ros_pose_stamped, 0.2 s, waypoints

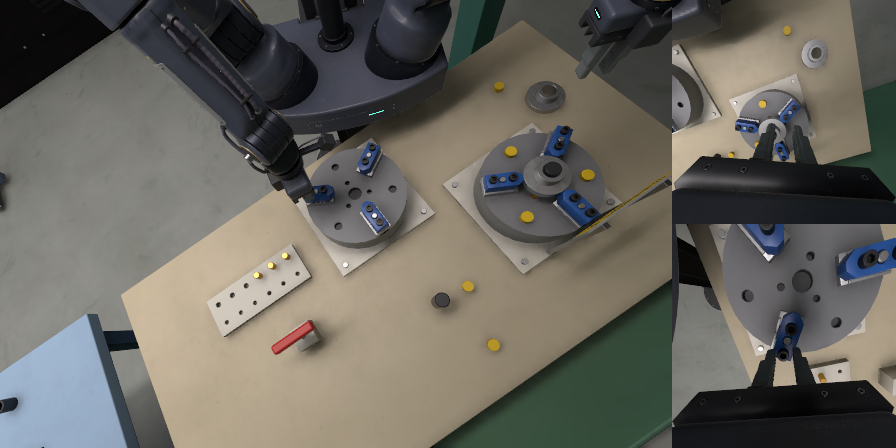R 334 -128 130, 0 1 -100, 96 28 0, 24. L 303 398 292, 0 -1 -100, 0 100 -1, 24. Base. Camera 638 22 763, -31 -14 -94, 13 97 -19
right_pose: {position: {x: 0.3337, y: -0.1281, z: 0.1300}, orientation: {x: -0.598, y: -0.801, z: -0.001, w: 0.003}}
right_gripper: {position: 0.0241}
left_pose: {position: {x: 0.3028, y: 0.3982, z: 0.2919}, orientation: {x: 0.002, y: 1.000, z: -0.003, w: 0.000}}
left_gripper: {position: 0.0244}
base: {forward: 0.0000, left: 0.0000, turn_left: 0.000}

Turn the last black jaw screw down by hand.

right_pose: {position: {x: 0.3332, y: -0.1282, z: 0.1303}, orientation: {x: -0.360, y: -0.933, z: 0.001, w: 0.004}}
left_pose: {position: {x: 0.3027, y: 0.3983, z: 0.2919}, orientation: {x: 0.002, y: 1.000, z: -0.003, w: 0.000}}
base: {forward: 0.0000, left: 0.0001, turn_left: 0.000}
